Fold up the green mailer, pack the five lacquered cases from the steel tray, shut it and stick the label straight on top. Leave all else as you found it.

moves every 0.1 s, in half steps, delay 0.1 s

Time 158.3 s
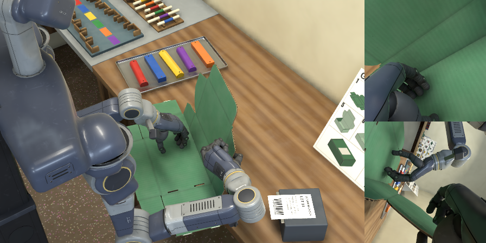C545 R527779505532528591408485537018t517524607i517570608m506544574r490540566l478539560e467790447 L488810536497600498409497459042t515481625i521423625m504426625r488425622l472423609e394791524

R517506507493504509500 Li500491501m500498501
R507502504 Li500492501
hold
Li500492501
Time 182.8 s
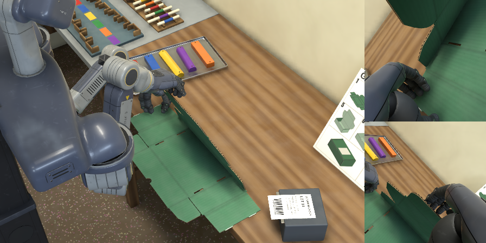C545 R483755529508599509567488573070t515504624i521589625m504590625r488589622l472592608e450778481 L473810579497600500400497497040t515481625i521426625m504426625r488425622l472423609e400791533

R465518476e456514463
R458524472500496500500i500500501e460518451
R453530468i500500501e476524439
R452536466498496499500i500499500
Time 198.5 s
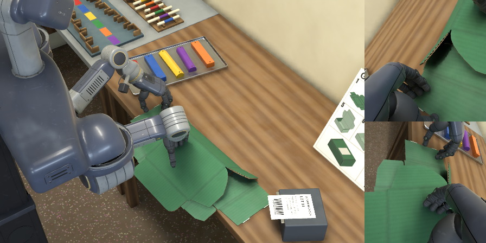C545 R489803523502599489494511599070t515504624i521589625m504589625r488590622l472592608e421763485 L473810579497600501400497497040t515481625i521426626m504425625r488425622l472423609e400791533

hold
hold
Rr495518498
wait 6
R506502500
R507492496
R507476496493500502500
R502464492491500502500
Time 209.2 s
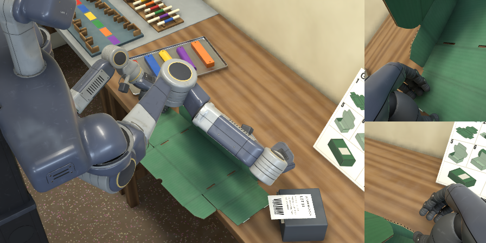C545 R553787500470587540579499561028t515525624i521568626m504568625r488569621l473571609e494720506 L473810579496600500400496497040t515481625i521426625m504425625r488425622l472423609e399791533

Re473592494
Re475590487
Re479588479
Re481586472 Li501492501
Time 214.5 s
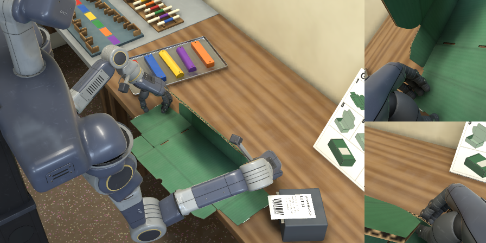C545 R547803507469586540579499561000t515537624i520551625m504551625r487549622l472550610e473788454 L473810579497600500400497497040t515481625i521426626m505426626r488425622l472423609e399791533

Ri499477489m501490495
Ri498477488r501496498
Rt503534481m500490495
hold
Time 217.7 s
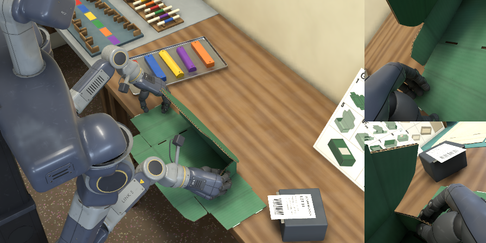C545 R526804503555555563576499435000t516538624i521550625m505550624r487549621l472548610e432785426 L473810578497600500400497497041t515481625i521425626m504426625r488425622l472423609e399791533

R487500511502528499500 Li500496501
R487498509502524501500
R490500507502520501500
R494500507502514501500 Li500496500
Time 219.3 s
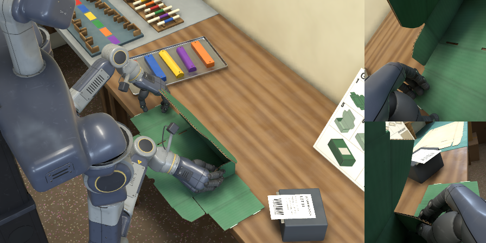C545 R523804505571554545554499416000t516539624i521550625m505550624r488549621l472548610e451790432 L473808579495600500400495497042t515481625i521422626m505425625r488425622l472423609e399791535

L493418496499498496500
L493412490501498490500t500504500i500500499m499497500r500496500l500496500
L494408484501496488500
L495408480500496485500t500503500i500498500m500497500r500497500l500497500
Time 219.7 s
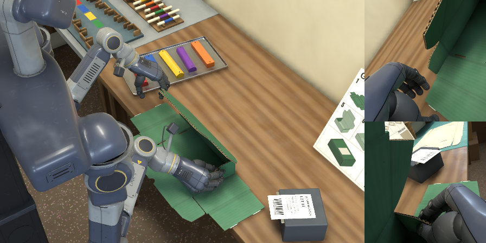C545 R523804505571554546554499416000t516539624i521550625m505550625r488549621l472548610e450790432 L471792578499600500400499496045t515483625i521423626m504424625r488423622l472421609e401789543

L499408475500496484500t500503500i500497500m500497500r500497500l500498500
L502412471500496484500t500503500i500496500m500496500r500497500l500497500
L503420468500496484500t500503500r500497500l500497500
L504428464500496484500t500503500i500497500m500497500r500497500l500497500e511484541
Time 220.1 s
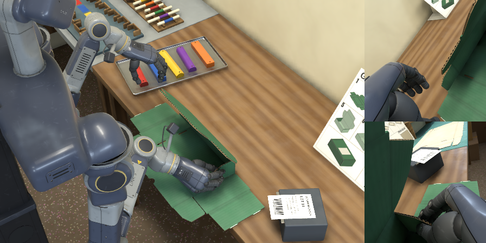C545 R523804505571554546554499416000t516539624i521550625m505550625r488549621l472548610e450790432 L472774574509600501401509493051t515486625i521420625m504420625r488420622l472418609e404787552

L510430457502498486500t500503500i500497500m500497500r500497500l501497500e518478547
L517432449501498488500
L524434436501498490500t500502500
L528436429501498490500e546450571
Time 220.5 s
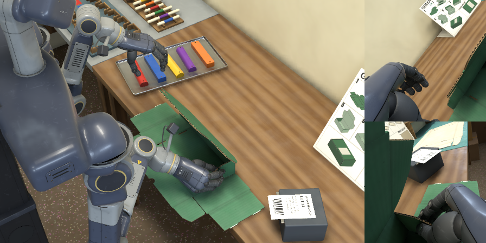C545 R523804505571554546554499416000t516539624i521550625m505550625r488549621l472548610e450790432 L474756564521598503403522490059t515490625i521416625m504416625r488416622l473413609e409782562

L532444424501498488500e540434580
L534456422499498489500e541426574
L537472421498498491500e548430557
L541486422500498492500e555432540
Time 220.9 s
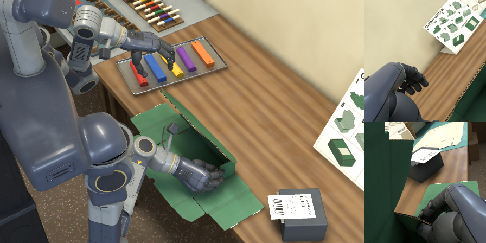C545 R523804505571554546554499416000t516539624i521550625m505550625r488549621l472548610e450790432 L480745550528596504405528489060t515491625i521416625m504416625r488415622l473413609e419768578

L546496419e571438520
L551500415e590450490
L555502409499498498500e600462464
L555502408e595468450
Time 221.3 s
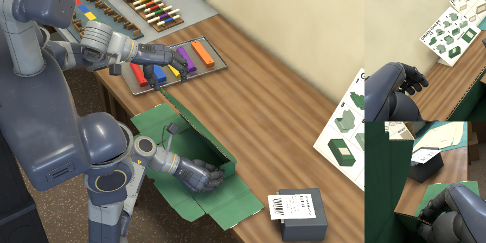C545 R523804505571554545554499416000t516539624i521550625m505550625r488549621l472548610e450790432 L491742531532595505406532488060t515491625i521416625m504416625r488415622l473413609e436754581

L554502411e584472447
L549502420501500498500e567476446
L541502435e549484451
L533506449e533492464
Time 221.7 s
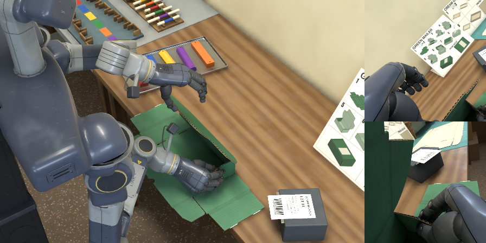C545 R523804505571554546554500416000t516538624i521550625m505550625r488549621l472548610e450790432 L503743511533594505407533487060t515491625i521416625m504416625r488415622l473413609e455748570

L524526467499500498500e510508480
L518544482e491522495
L512548493e481528503
L511542499e477524506
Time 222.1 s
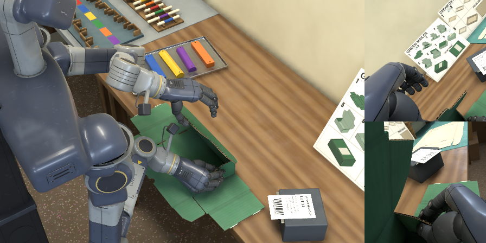C545 R523804505571554546554500416000t516538624i521550625m505550625r488549621l472548610e450791432 L509748503534594505407534487060t515491625i521416625m504416625r488415622l473413609e458749564

L511526505
L516510511
L522498517501500498500
L529488521501500496500
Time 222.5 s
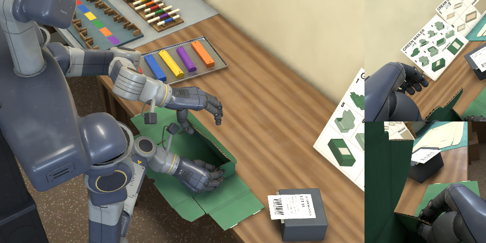C545 R523804505571554546554500416000t516538624i521550625m505550625r488549621l472548610e450790432 L512754504534594505407534487060t515491625i521416625m504416625r488415622l473413609e454752566

L533476524502500494500
L536470527500500492500
L538472527500500492500
L539478530502500494500
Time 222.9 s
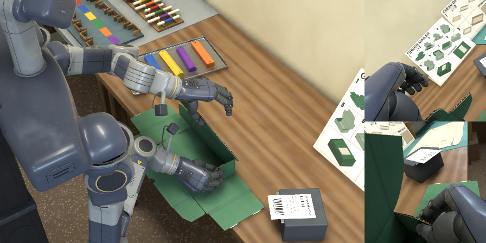C545 R523804505571554546554500416000t516538624i521550625m505550625r488549621l472548610e450790432 L519751508537593506408537487060t515491625i521416625m504416625r488415622l473413609e453751569

L541484530502500494500
L541488530500500492500
L543490531500500492500t500499499
L543494531502500494500
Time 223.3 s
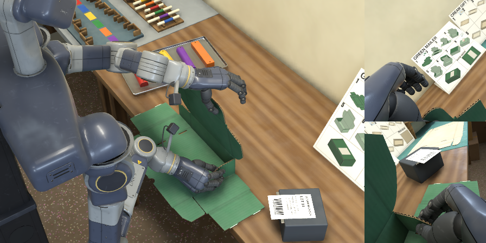C545 R523804505571554546554500416000t516538624i521550625m505550625r488549621l472548610e450790432 L529746516542591506410542488061t515492625i521416625m504416625r488415622l473413609e452749571

L544498529501500496500t500498499
L542500528501500496500t500498500
L538502527501500496500
L535504524499500496500
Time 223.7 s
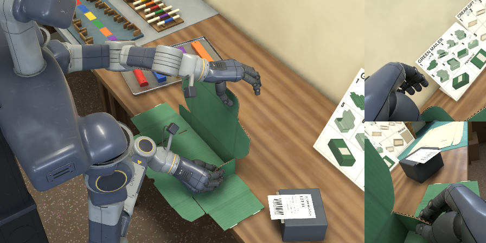C545 R523804505571554546554500416000t516538624i521550625m505550625r488549621l472548610e450790432 L538746521544590507411544488061t515491624i521416625m504416625r488415622l473413609e452749572

Ri498479489m500494498 L526504518
L519504514501500498500t499498501
hold
L502500501
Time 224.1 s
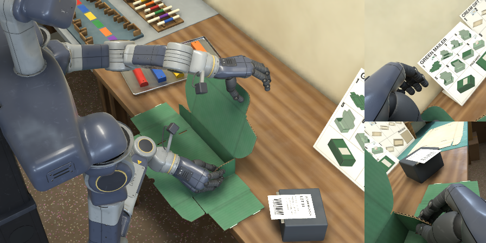C545 R523804505571554546554500416000t516539624i521550625m504550625r488549621l472548610e450790432 L546747526546589506412546488060t515491624i521416625m504416625r488415622l473413609e451749572

hold
hold
L505504504501500498500
L514506510
L523510515501500498500t500499499e499496504
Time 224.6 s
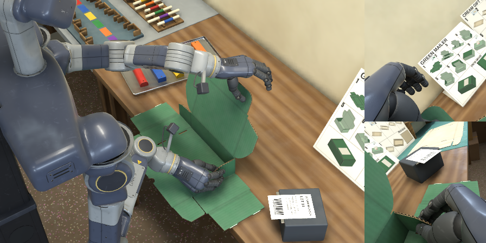C545 R523804505571554546554500416000t516539624i521550625m504550625r488549621l472548610e450790432 L547747527547588507413547488060t515490625i521416625m504416625r488415622l473413609e451750572

L530514519501500496500
L533518522
L535522524499500496500
L533524522500500494500t500499500
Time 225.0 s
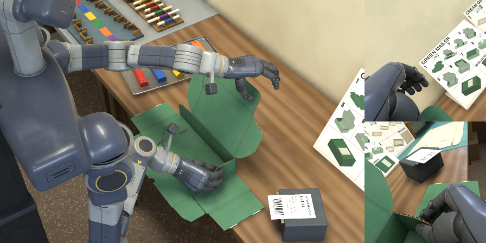C545 R523804505571554546554500416000t516539624i521550625m504550625r488549621l472548610e450790432 L553750531548588507413548488060t515491624i521416625m504416625r488415622l473413609e451750572

L531526521
L528528518501500496500
L524526517502500494500
L517522513t499499500
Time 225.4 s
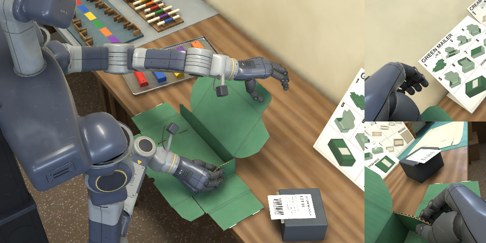C545 R523804505571554546554500416000t516539624i521550625m504550625r488549621l472548610e450790432 L560756536550586507415551488060t515491624i521416625m504416625r488415622l473413609e450752571

L512516510e499502502
Rm500493496 Le499498502
L501502502t499499501
L500500500501500498500
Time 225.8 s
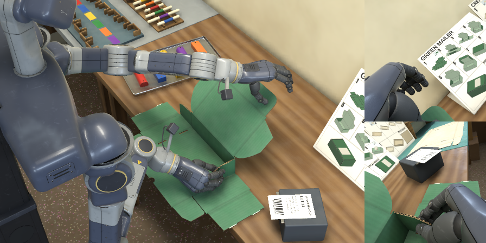C545 R523804505571554546554500416000t516539624i521550625m504550625r488549621l472548610e450790432 L563760538552585508416552488060t515491624i521416625m504416625r488415622l473413609e450753571

hold
hold
hold
hold
Lt499500499
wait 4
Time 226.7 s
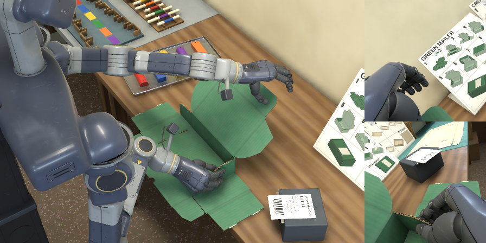C545 R523804505571553546554500416000t516539624i520550625m503550625r488549621l472548610e450790432 L563760538552585508416553488060t515491624i521416625m504416625r488415622l473413609e450753571

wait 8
Lt499500501
hold
hold
hold
hold
hold
Lt500500499
hold
hold
hold
Lt499500500
hold
hold
Rt501536480i498479489m502493497r500496498
hold
hold
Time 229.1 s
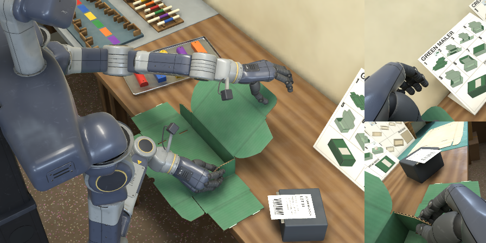C545 R523804505571553546554500416000t516539624i521550625m504550625r488549621l472548610e450790432 L563760538552585508416553488060t515491624i521416625m504416625r488415622l473413609e450753571

hold
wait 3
L493492496
L486484490499500502500
L480476484499500504500
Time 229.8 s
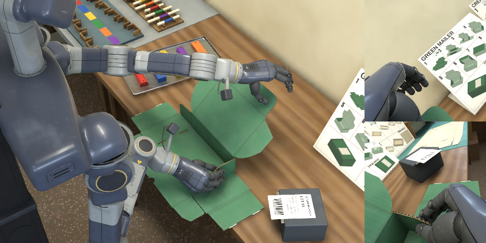C545 R523804505571554546554500416000t516539624i522550625m505550625r488549621l472548610e450790432 L563759538552585508416553488060t515491624i521416625m504416625r488415622l473413609e450753571

L472470480499500504500
L467468476499500504500t500501500
L464468473499500504500e504486507
L459470470501500504500t501501500
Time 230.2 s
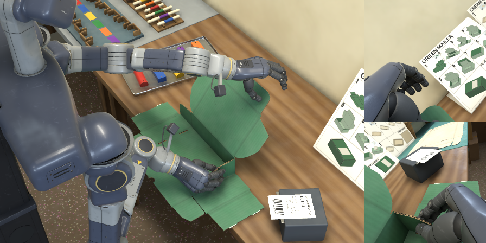C545 R523804505571554546554500416000t516539624i522550625m505550625r488549621l472548610e450790432 L557753534550586507415550488060t514491624i521416625m504416625r488415622l473413609e450751572

L454472470501500504500
L455478469499500504500t501500500
L453484468498500506500
L452490466e504496499
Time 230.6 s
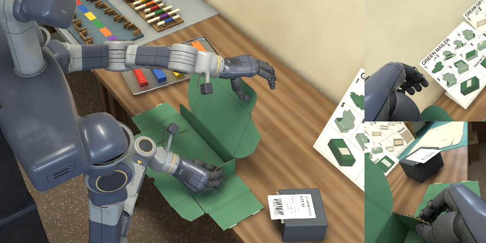C545 R523804505571554546554500416000t516539624i522550625m505550625r488549621l472548610e450790432 L549748529548587507413548488061t515491624i521416625m504416625r488415622l473413609e451750572

L453494466501500504500
L457496469501500504500
L462496473499500504500
L471498479499500504500
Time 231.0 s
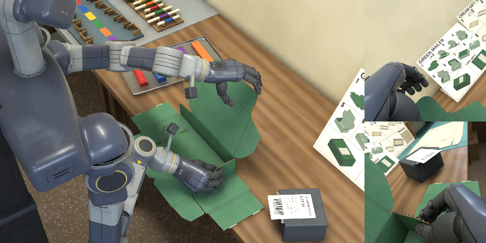C545 R523804505571554546554500416000t516539624i522550625m505550625r488549621l472548610e450790432 L538746521545589507412545488061t515491624i521416625m504416625r488415622l473413609e452750572

L477500485
L488500490
hold
hold
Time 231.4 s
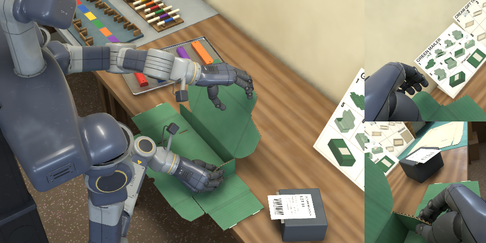C545 R523804505571554546554500416000t516539624i522550625m505550625r488549621l472548610e450790432 L533746518544590506411544487061t515491624i521416625m504416625r488415622l473413609e452750571

hold
L484498506499506502500
L467498514501512504500
L450500521500518506500e457508536
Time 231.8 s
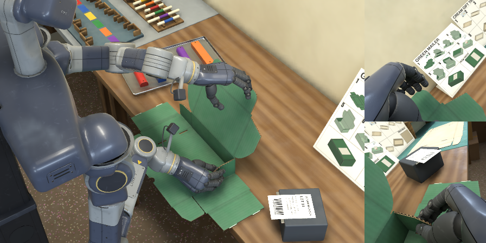C545 R523804505571554546554500416000t516539624i522550625m505550625r488549621l472548610e450790432 L531746519543590505410543490061t515491624i521416625m504416625r488415622l473413609e451751572

L439504526500522508500e442510542
L434508529499526510500e430516541
L436512530499530510500e427518538
L442514527501530511500e431514532
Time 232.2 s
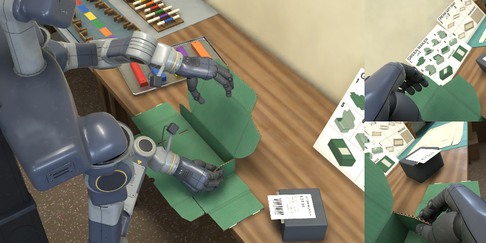C545 R523804505571554546554500416000t516539624i522550625m505550625r488549621l472548610e450790432 L519747524538592499408538504061t515491624i521416625m504416625r488415622l473413609e439753580

L449516527503530513500
L453522528504530514500
L457530527504530514500
L459536526504530514500
